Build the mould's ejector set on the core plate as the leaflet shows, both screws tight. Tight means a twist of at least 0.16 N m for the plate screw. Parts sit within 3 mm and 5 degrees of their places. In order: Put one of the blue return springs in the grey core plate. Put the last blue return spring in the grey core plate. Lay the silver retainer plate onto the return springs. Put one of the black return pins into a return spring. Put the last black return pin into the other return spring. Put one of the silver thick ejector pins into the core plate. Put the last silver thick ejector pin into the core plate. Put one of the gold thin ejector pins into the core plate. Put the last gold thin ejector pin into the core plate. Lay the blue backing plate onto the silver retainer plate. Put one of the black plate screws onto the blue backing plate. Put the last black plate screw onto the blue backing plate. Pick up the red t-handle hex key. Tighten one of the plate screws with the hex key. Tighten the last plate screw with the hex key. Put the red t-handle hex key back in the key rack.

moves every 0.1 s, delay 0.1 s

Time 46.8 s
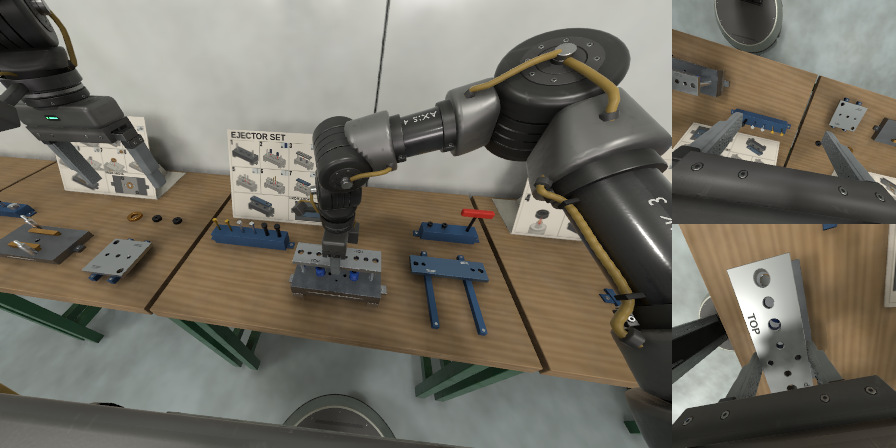C546 R500615329500600500514500599058e556521317 L409558330500600500400500509110e382481271

R500502499
R500502499
R500503499
R501503499
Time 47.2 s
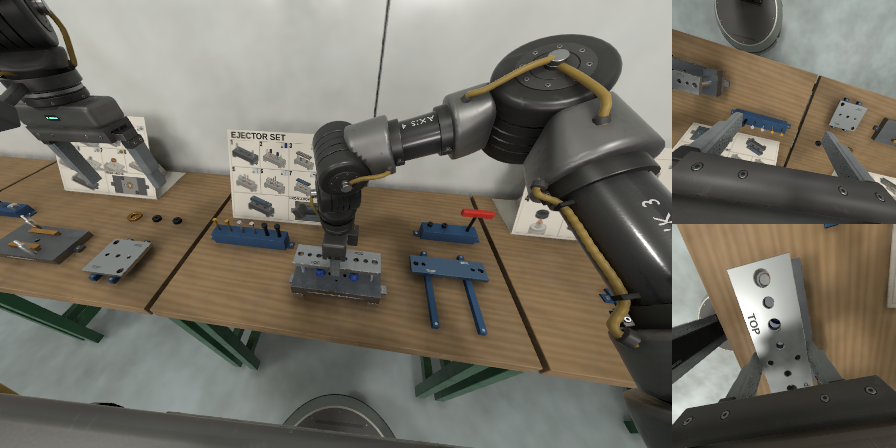C546 R500617329500600500514500599058e556523318 L409558330500600500400500509110e382481271

R501503499
R501503499
R500503498e499502500
R500502499
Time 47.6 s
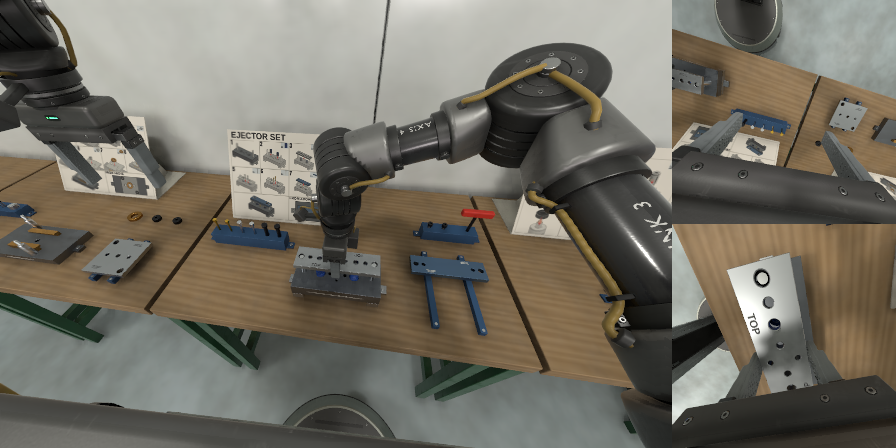C546 R500619329500600500514500599058e556525318 L409558330500600500400500509110e382481271

R500502499
R501502499
R501502499
R500502499
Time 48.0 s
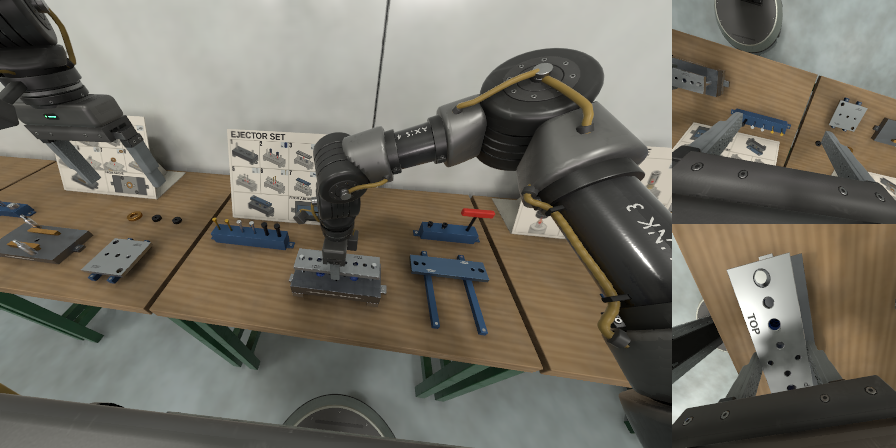C546 R500621329500600500514500599058e555526319 L409557330500600500400500509110e383480271

R500503499
R500503499
R500503499
R500502499
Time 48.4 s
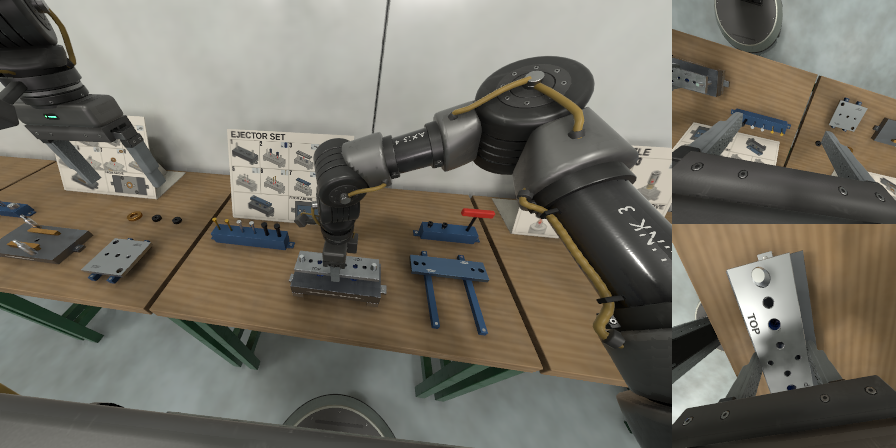C546 R500623329500600500514500599058e555527319 L409557330500600500400500509110e383480271

R500502499
R501500499
R501500499
hold
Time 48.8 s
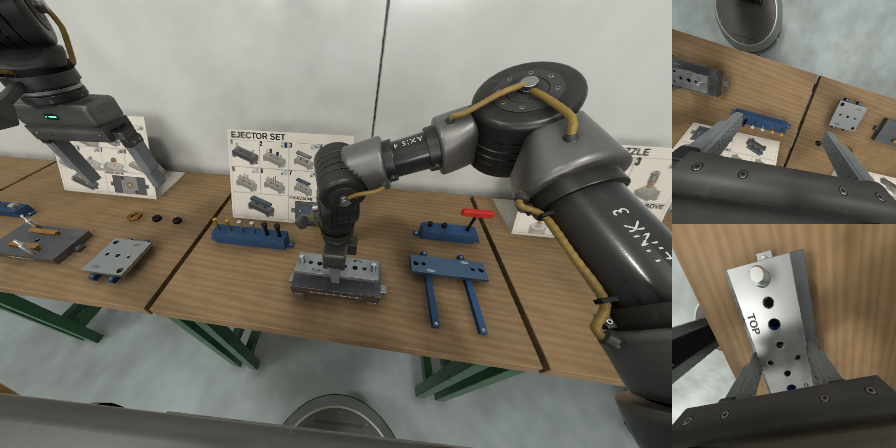C546 R500625329500600500514500599058e554528320 L409557330500600500400500509110e382480272

R500497499
hold
hold
hold
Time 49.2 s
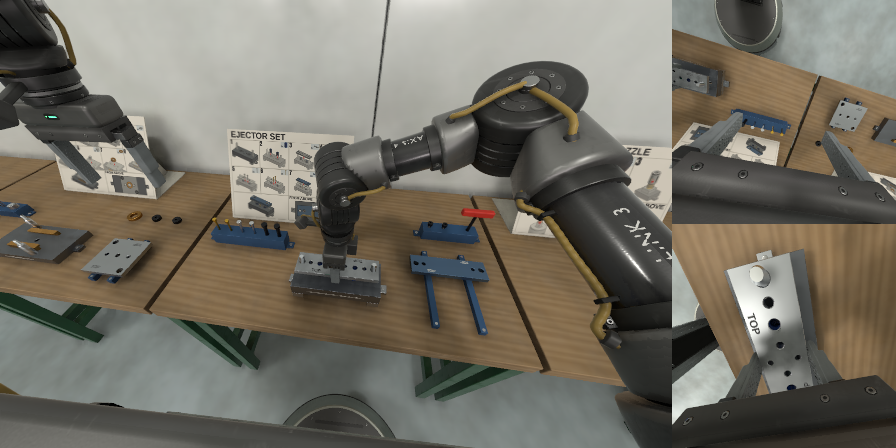C546 R500625329500600500514500599058e554528319 L409557330500600500400500509110e382480271

hold
hold
R500498499
R500502499500501500518
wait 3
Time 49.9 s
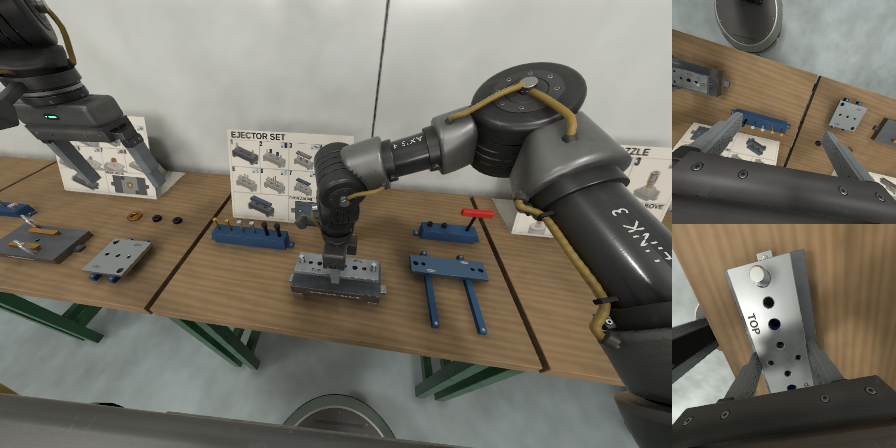C546 R500625330500600500514500599060e554529320 L409557330500600500400500509110e382480272

hold
hold
R501499500
R501495500
R500489500
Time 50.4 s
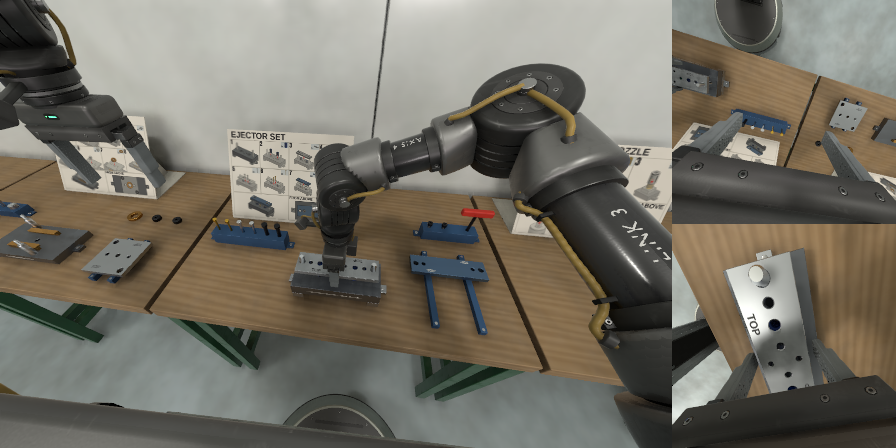C546 R500625329500600500515500599076e554529320 L409557330500600500400500509110e383480272

R500482500
R500478499
R500484499
hold
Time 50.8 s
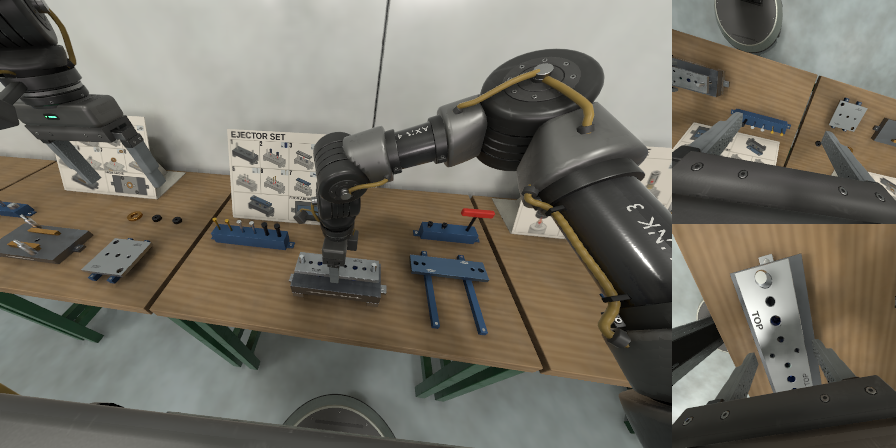C546 R500619329500600500515500599076e555525319 L409557330500600500400500509110e383480272

hold
R500500500
hold
hold
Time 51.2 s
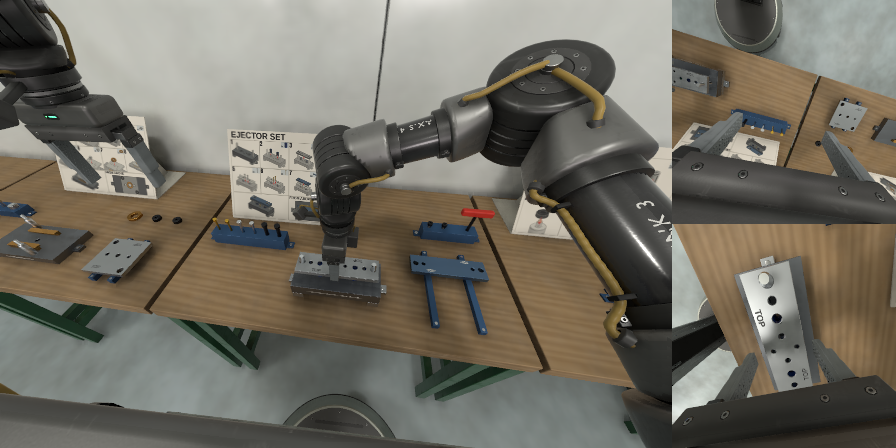C546 R500618329500600500515500599076e555524318 L409557330500600500400500509110e382480272

hold
R501500501
hold
hold
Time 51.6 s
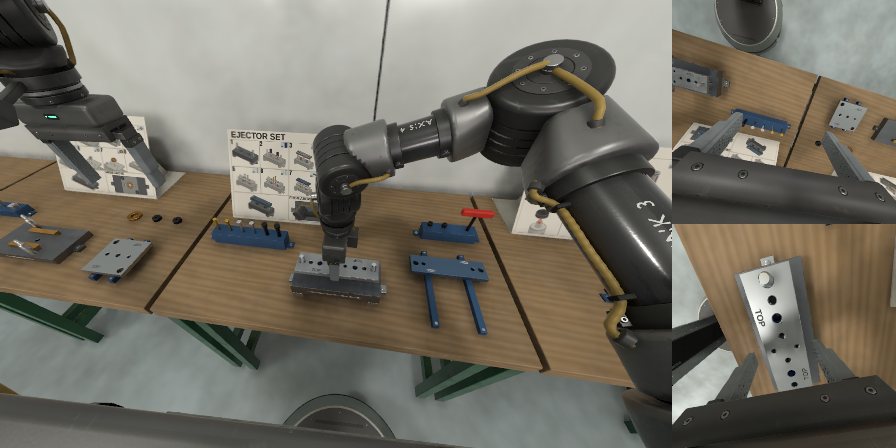C546 R500618329500600500515500599076e555524318 L409557330500600500400500509110e383480272

hold
hold
R500497500
R500494500
R502488501
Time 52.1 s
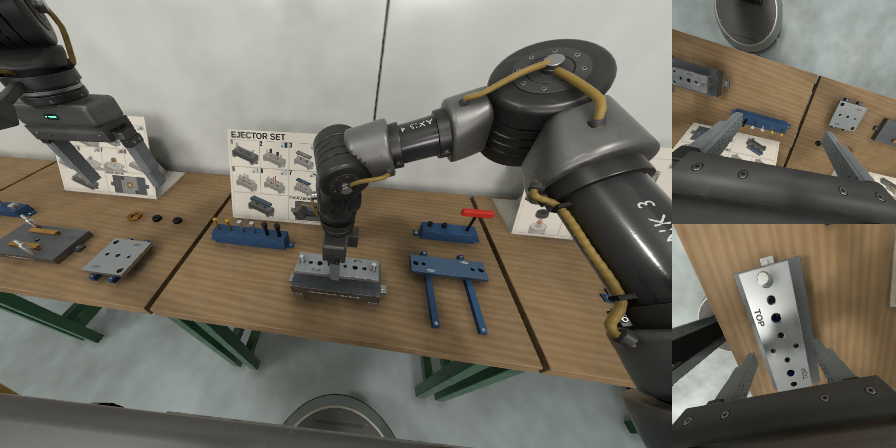C546 R500617329500600500515500599076e556524318 L409557330500600500400500509110e383480272

R505484501
R513481502
R522482502
R534486504
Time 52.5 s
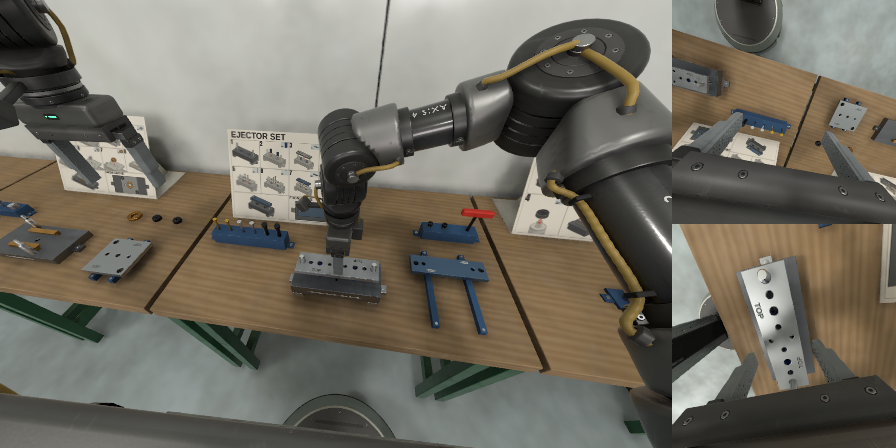C546 R502612330500600500515500599076e558520317 L409557330500600500400500509110e383480272

R542492506
R547497507
R547499507
R547500507
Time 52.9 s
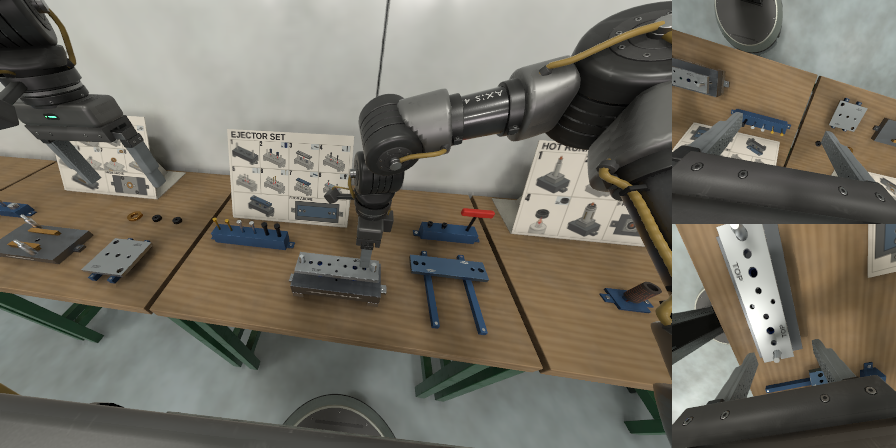C546 R519608332500600500515500599076e572517316 L409557330500600500400500509110e382480272

R547500507
R548501507e539498489
R548501507
R548501507
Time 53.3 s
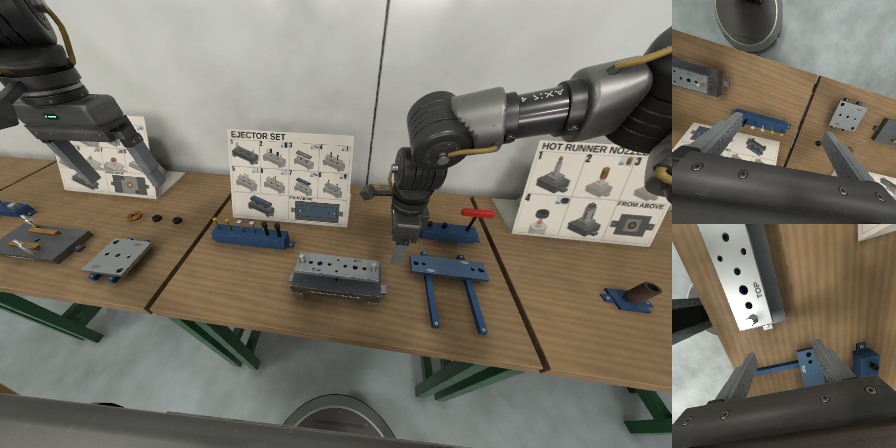C546 R537608335500600500515500599076e588516313 L409557330500600500400500509110e383480272

R548501507
R548504507
R548507506
R546512505
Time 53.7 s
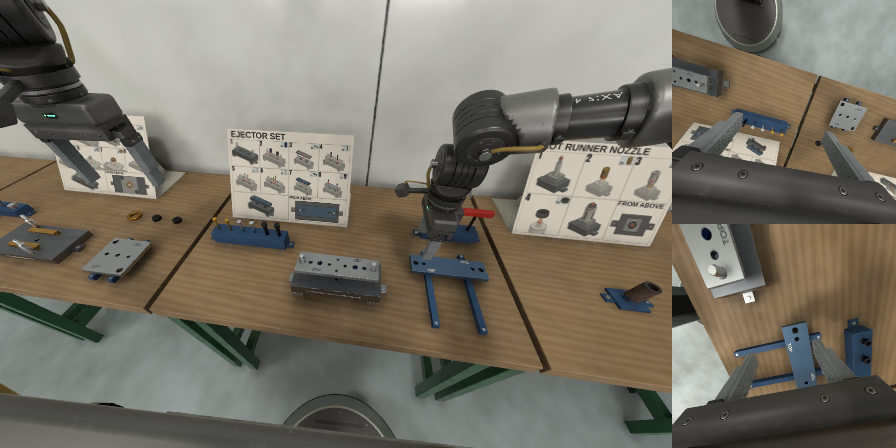C546 R556609338500600500515500599076e603517307 L409557330500600500400500509110e383480271

R544516504e528509488
R541520504
R538523504
R529526503
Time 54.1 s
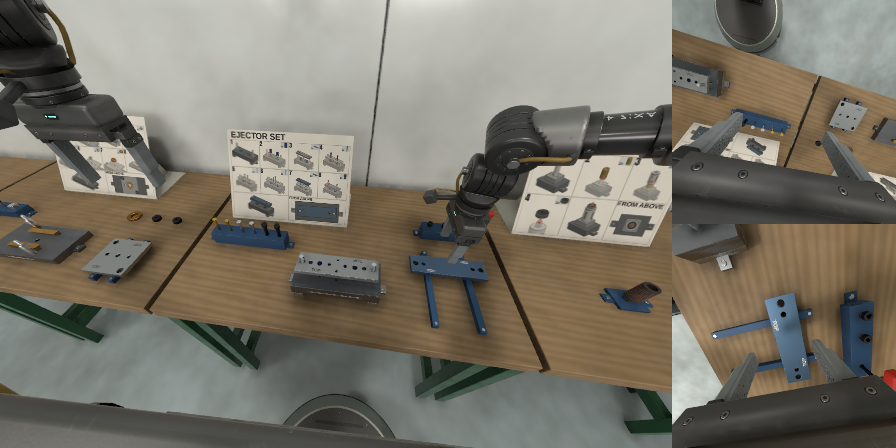C546 R571615339500600500515500599076e614521303 L409557330500600500400500509110e382480272

R519527502
R509526500
R503521500
R500515500
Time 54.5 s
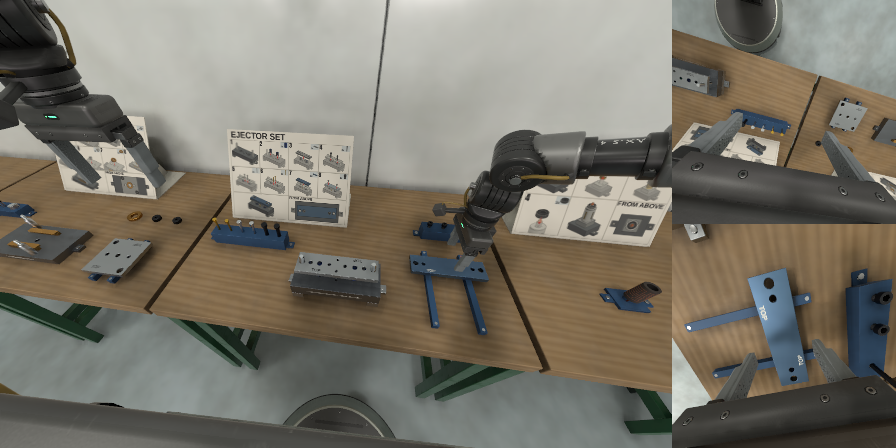C546 R580626340500600500515500599076e619528302 L409557330500600500400500509110e382480272

R500509499
R500504499
hold
hold
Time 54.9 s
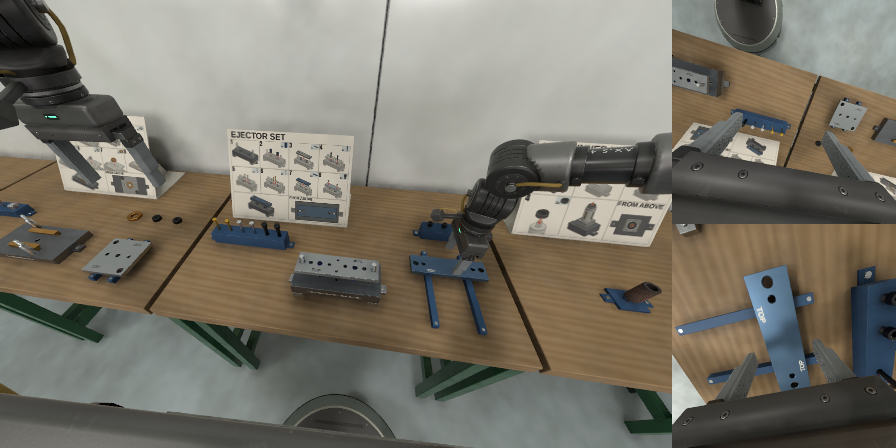C546 R580630340500600500515500599076e619531303 L409557330500600500400500509110e382480272

hold
R500500500
L499499500
L496499499501500499500
L493498498502501498500
L490497497503501497500
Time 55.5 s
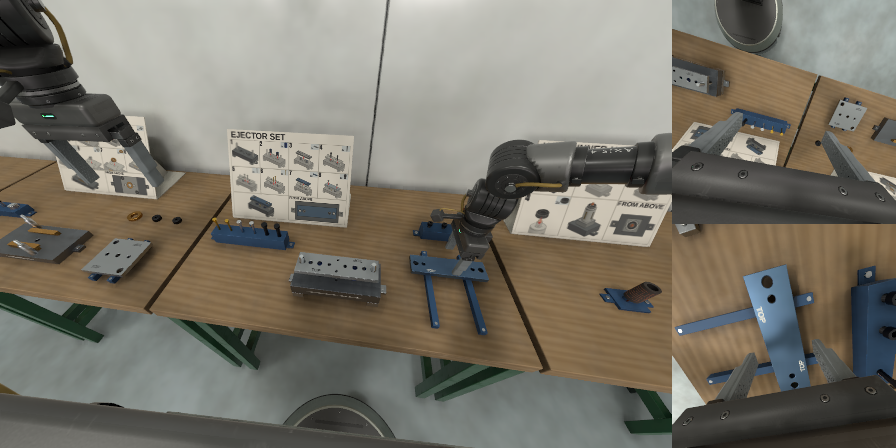C546 R580630340500600500515500599076e619531303 L408557330501600501400501509110e382481271

R499499500500499500500 L488496497503502497500e489503486
L486496497504502496500
R500500500 L484497496504503496500e485505480
L482497495505503495500
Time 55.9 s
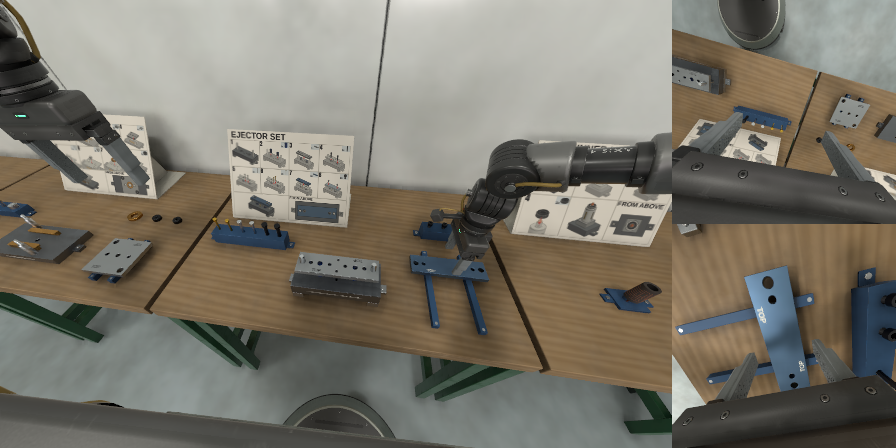C546 R580630340500600500514500599076e619531303 L403556329506600505401505512110e377482266

L480498494506503494500e480511476
L479499494507504493500
L479501494508505492500e475519472
L480502494509506492500
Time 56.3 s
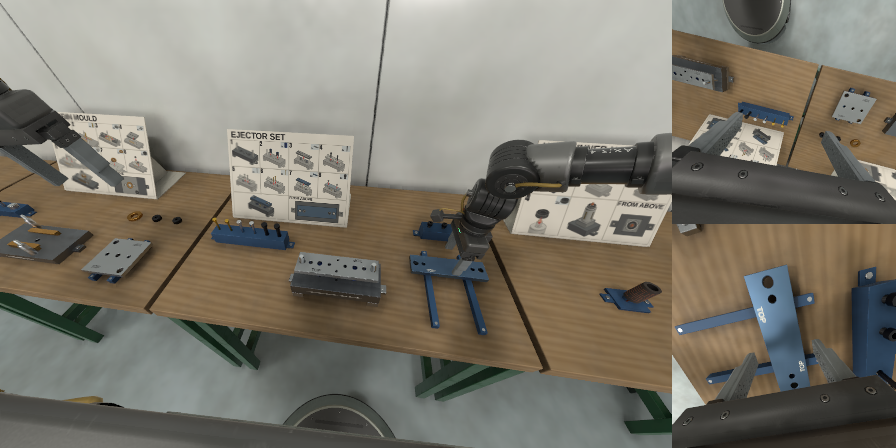C546 R580630340500600500514500599076e619531303 L396555327515598513402512517110e369487257

L482504494509507491500e474526473
L485507495510509491500
L488510496511510490500e474534476
L491512498512512490500
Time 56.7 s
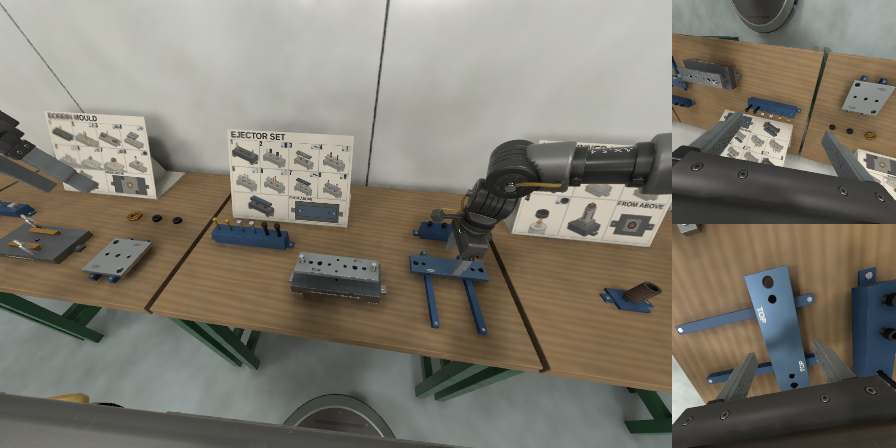C546 R580630340500600500514500599076e619531303 L389557325529593523407521530110e358497246

L495513500513513490500
L501515503514514490500e476546488
L507516507515515491500
L514516510516517491500
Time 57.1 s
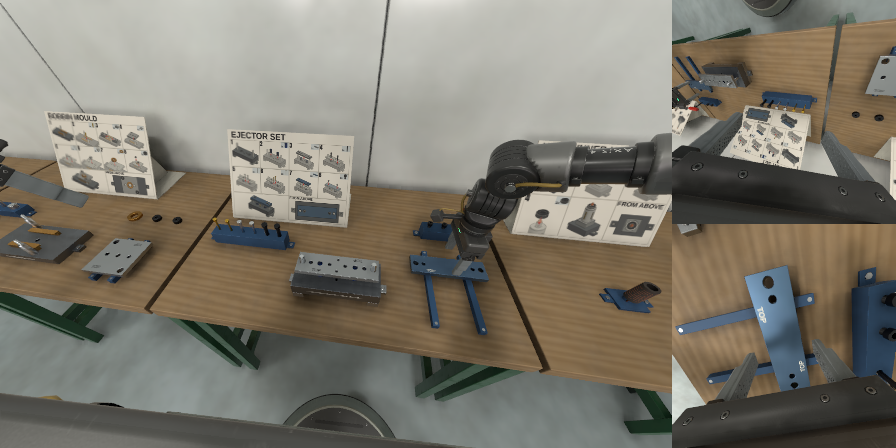C546 R580630340500600500514500599076e619531303 L388563325546583532417526550110e348514240

L523518513516518489500
L533523516512515486500e487555517
L543531517503510482500
L551538515493505478500
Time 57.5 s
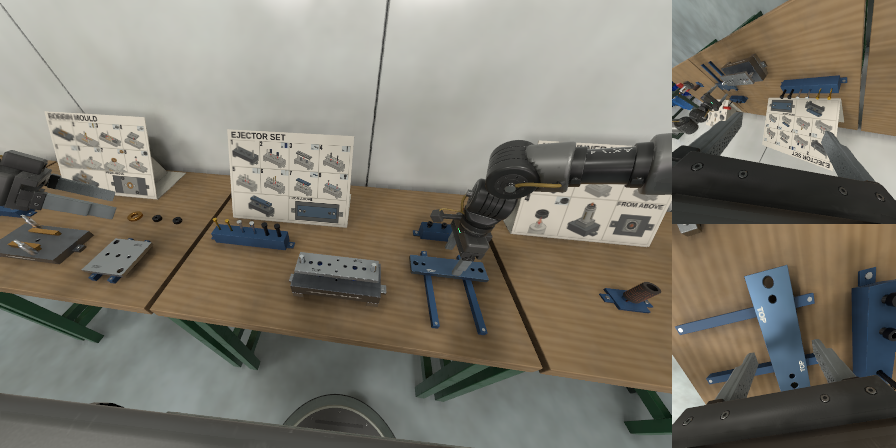C546 R580630340500600500514500599076e619531303 L398570330565567534435527571110e342533242

L557539514487502477500
L562535519488502478500e503546542
L564524530494504482500e510548554
L561510544504505488500e517540563
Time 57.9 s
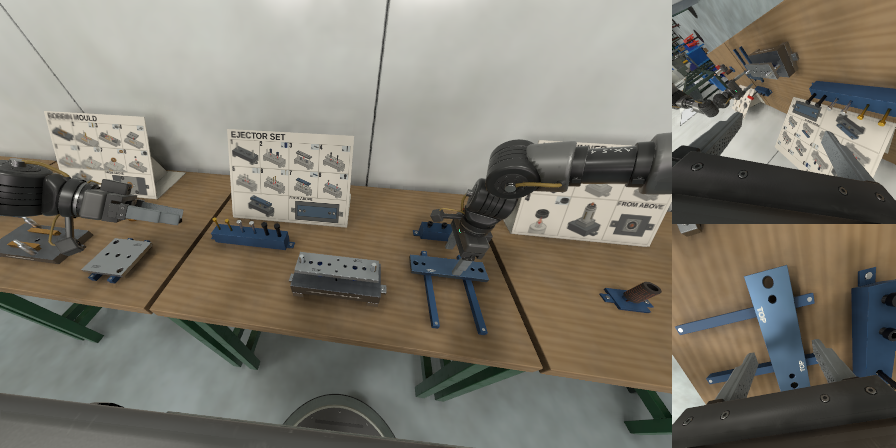C546 R580630340500600500514500599076e619531303 L417583336582552524448551568110e341551256

L557496555512506495500
L554485558517505500500e530520568
L556477557520505502500
L559470554521505505500
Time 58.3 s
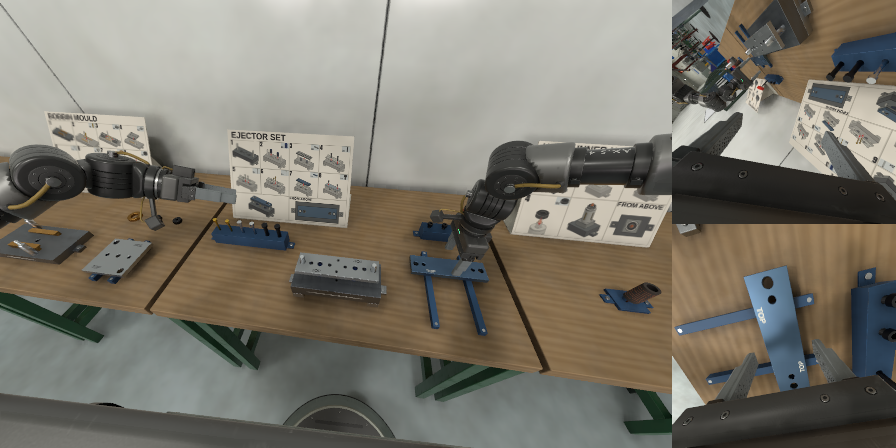C546 R580630340500600500514500599076e619531303 L443583357589540522460545580110e350565281

L562467548521505506500
L567468539520507509500
L570480523518511513500e552471554
L565499502513516519500e550461545
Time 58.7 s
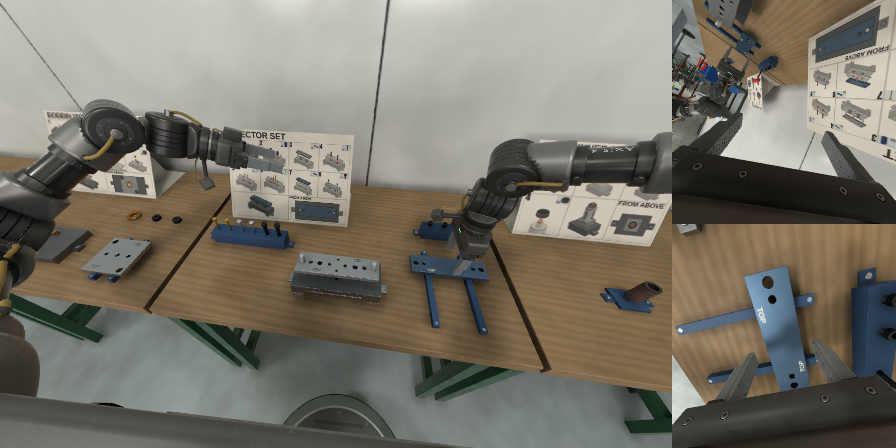C546 R580629340500600500514500599076e619531303 L468571374588541524466518592110e368563307

L549520485507518522500e542459531
L530532477503518524500e535460522
L514534478502516523500e530461515
L504531481501514523500e528460511
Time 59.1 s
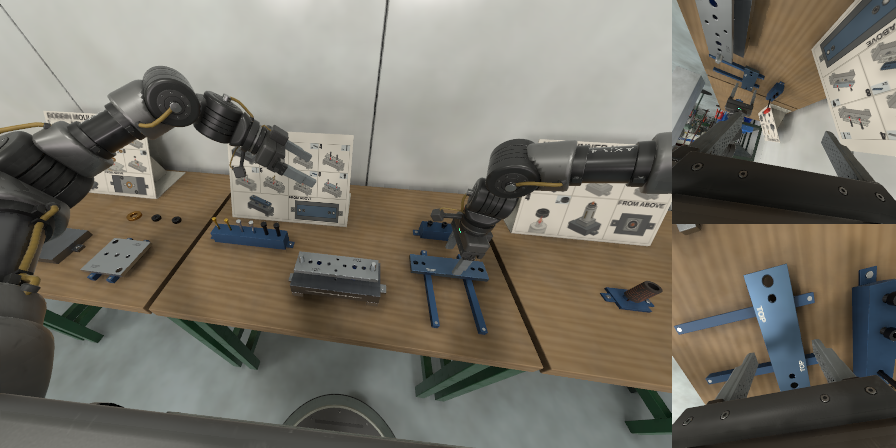C546 R580629340500600500514500599076e619531303 L485578369576564509487502599110e385548321

L496528484501513523500e527461508
L489524487501511523500e527461505
L483519491502509522500e525462502
L478515494502507521500e523464500
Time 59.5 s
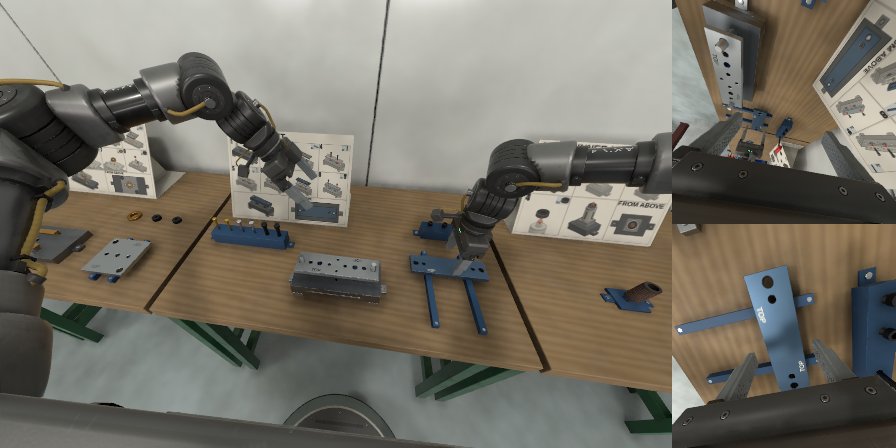C546 R580629340500600500514500599076e619531303 L483589363555584499504499600110e395533324

L473511497502506520500e523465498
L471507499501505519500e521467497
L470503501501504518500e520469495
L471499502501503516500
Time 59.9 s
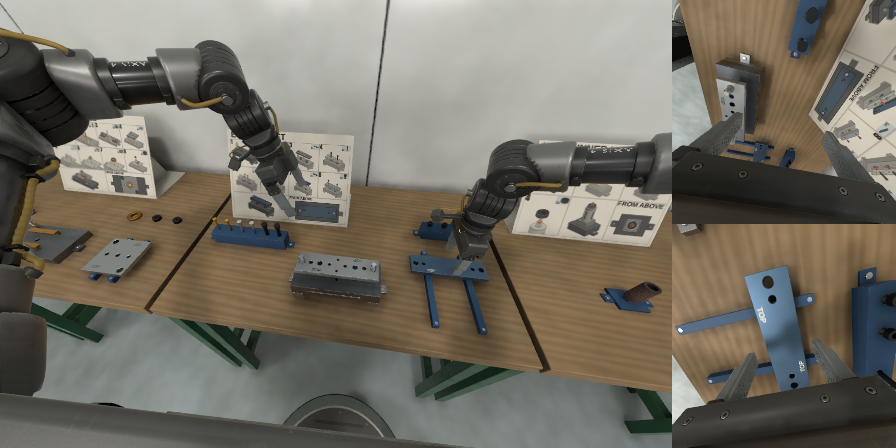C546 R580630340500600500514500599076e619531303 L473594362531595497512499599110e404521324

L472497502501502515500e516475493
L473495502501501513500
L475494502502500512500e513478493
L478494502501500510500
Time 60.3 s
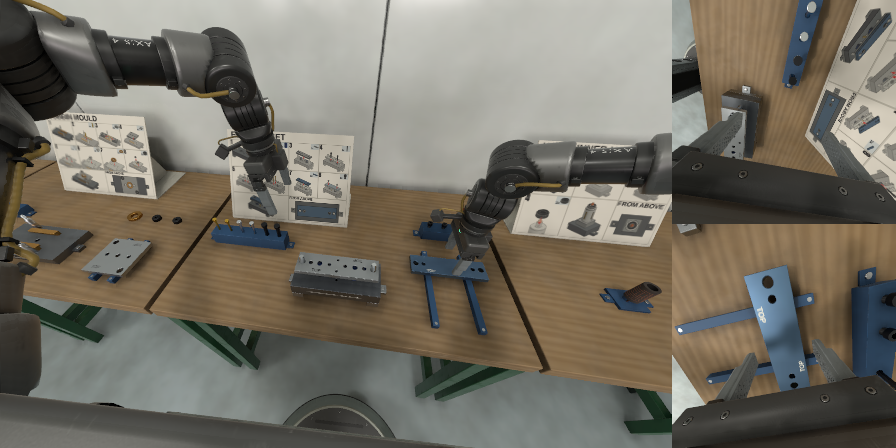C546 R580630340500600500514500599076e619531303 L464593363514599498515500599110e410511321

L482494502501500508500e510484494
L485495502501500506500
L488495501501499505500
L493497500
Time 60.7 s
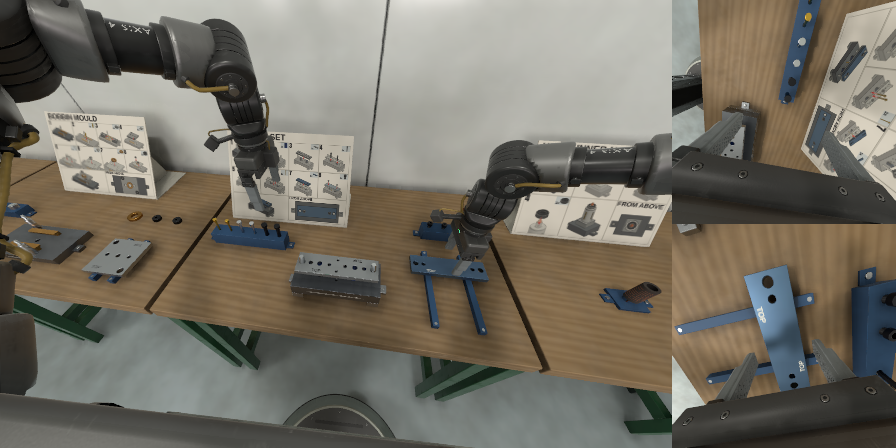C546 R580630340500600500514500599076e619531303 L456591364503600500515500599110e413505319

L496498500500500502500
hold
hold
L501501500500500500484
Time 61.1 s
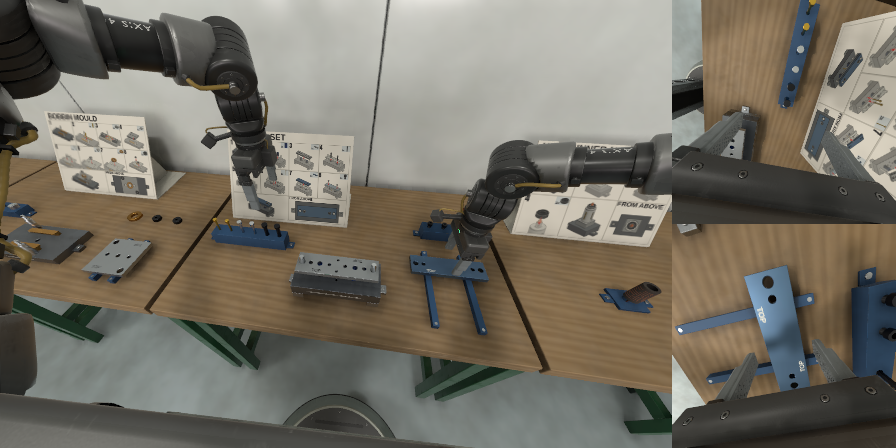C546 R580630340500600500514500599076e619531303 L454590364500600500514500599110e414504319

L501504501
L501509501500500500468
L501518502
L501526502500500500470
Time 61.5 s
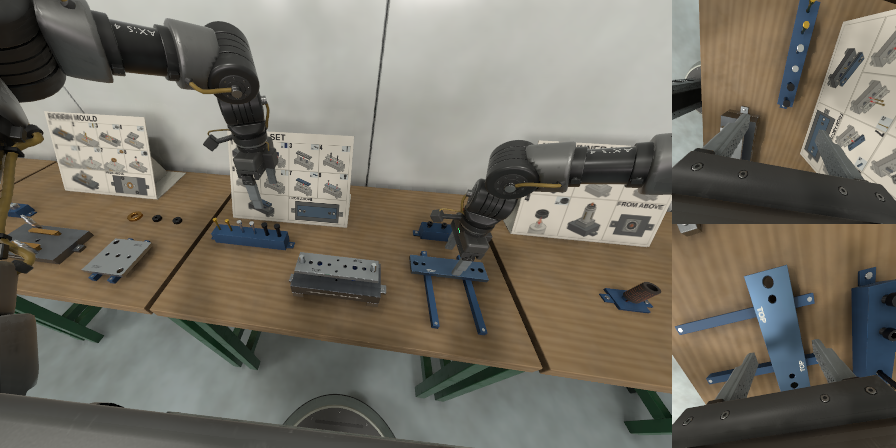C546 R580630340500600500514500599076e619531303 L454592365500600500514500599084e414505319

L500532503
L500533504500500500481
L500533503
L500532502500500500485
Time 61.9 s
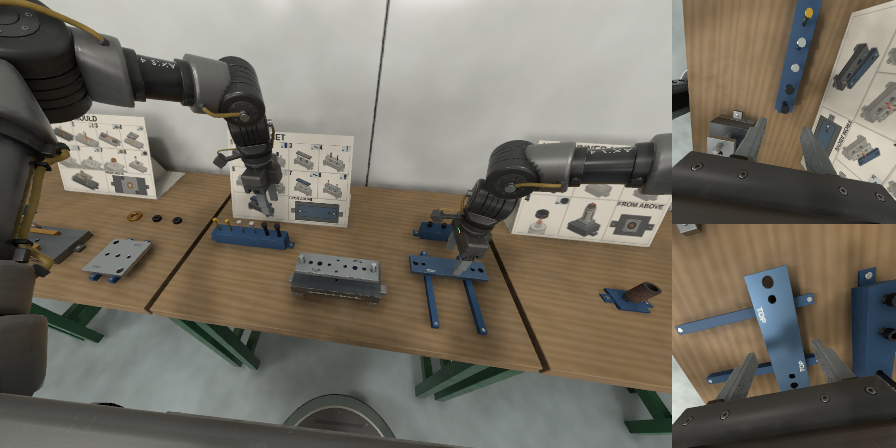C546 R580630340500600500514500599076e619531303 L454604366500600500514500599045e414512323

L501531500
L500530500
L501524500
L501515500
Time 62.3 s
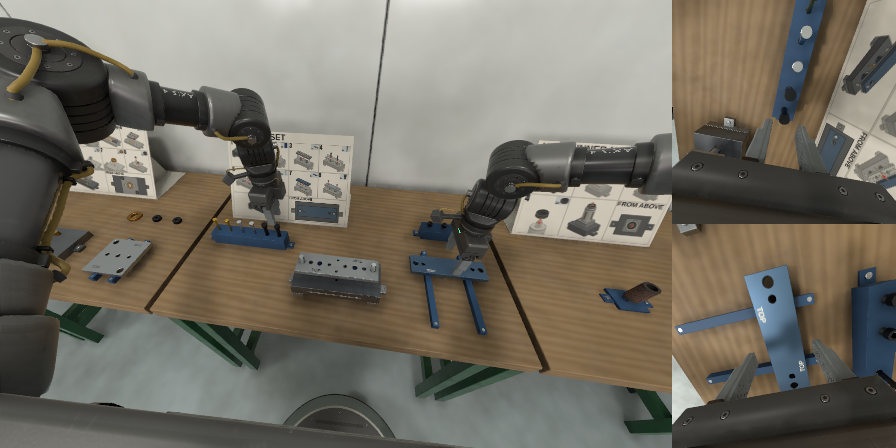C546 R580630340500600500514500599076e619531303 L455616366500600499514501599032e414520327

L501507500
hold
hold
hold
L499502500500500500503
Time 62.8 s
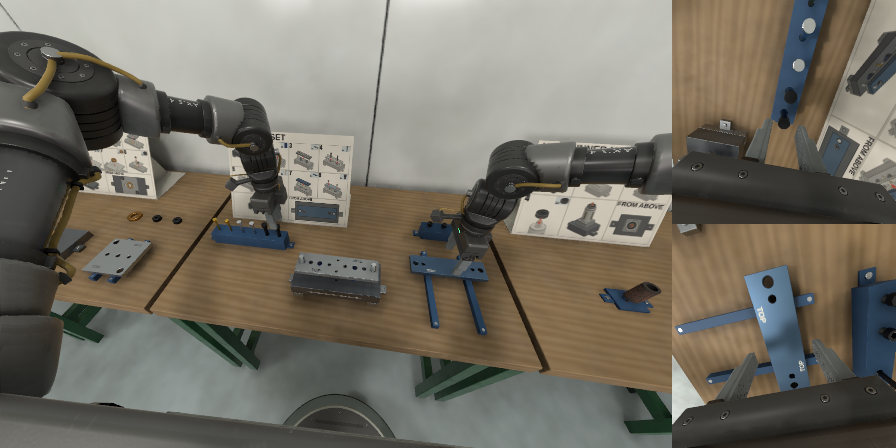C546 R580630340500600500514500599076e619531303 L455619366500600500514500599032e414523328

L499504500500500500497
L500507499
L500509499500500500497
L500510499
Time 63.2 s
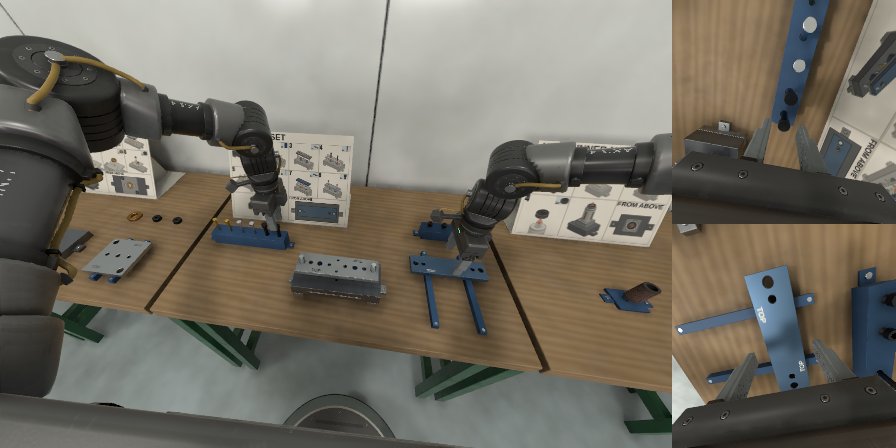C546 R580630340500600500514500599076e619531303 L455621366500600500514500599029e414524328

L499509500
L499507500501500500497
L499505500
L500503499
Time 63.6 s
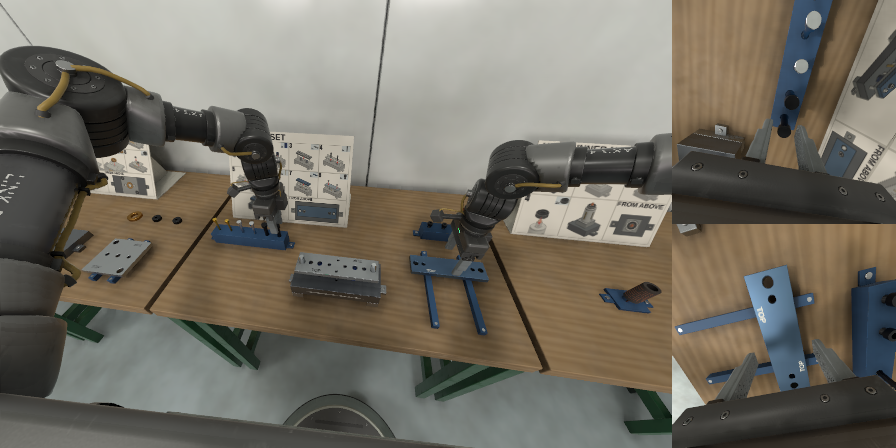C546 R580630340500600500514500599076e619531303 L455624366500600500514500599031e414526329

hold
hold
L500500500500500500497
hold
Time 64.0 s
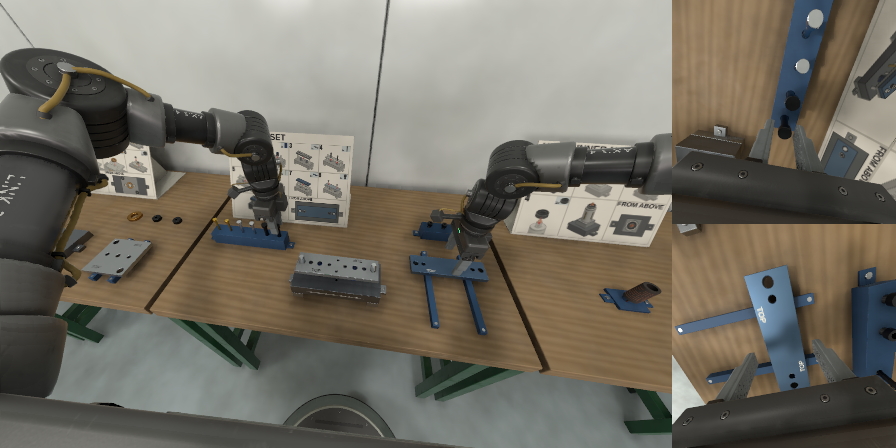C546 R580630340500600500514500599076e619531303 L455625366500600500514500599024e414527329

L500500500500500500497
hold
L500500500500500500497
hold
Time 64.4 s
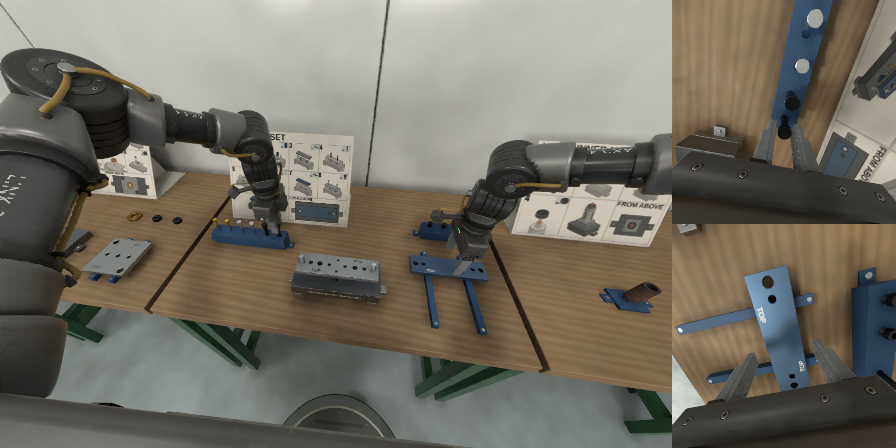C546 R580630340500600500514500599076e619531303 L455625366500600500514500599018e414527329

L500500500500500500497
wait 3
L500497500
L500493500
L500486500
L500479500
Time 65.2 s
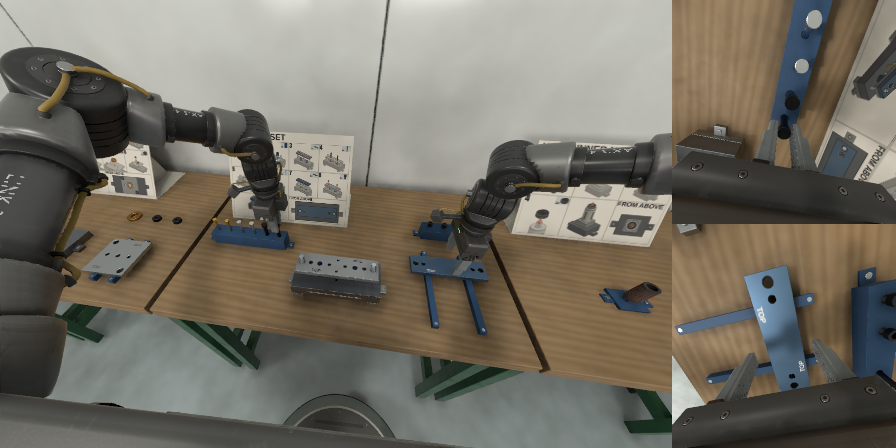C546 R580630340500600500514500599076e619531303 L455624366500600500514500599017e414526329

L500470500
L500463499
L503458498
L507456495
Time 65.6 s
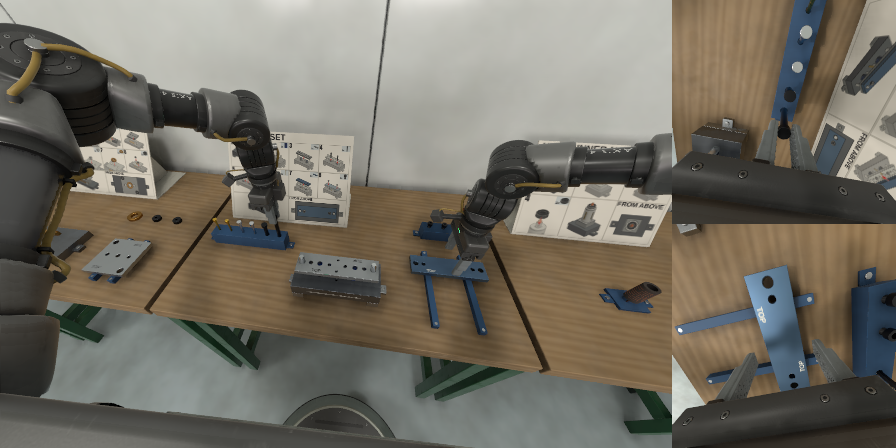C546 R580630340500600500514500599076e619531303 L455616366500600500514500599017e413520326

L516457489
L525463483
L533473477
L538483474
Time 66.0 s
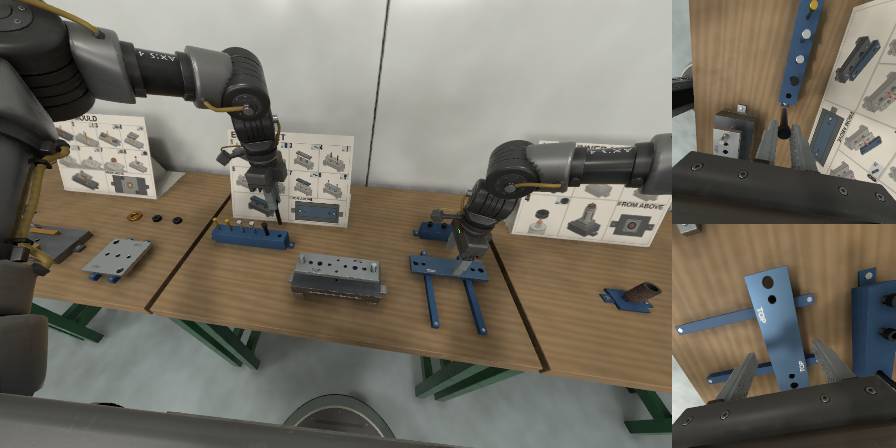C546 R580630340500600500514500599076e619531303 L460598363500600501514499599017e415511323

L541494473e523492500
L542499473
L542500472
L542499472
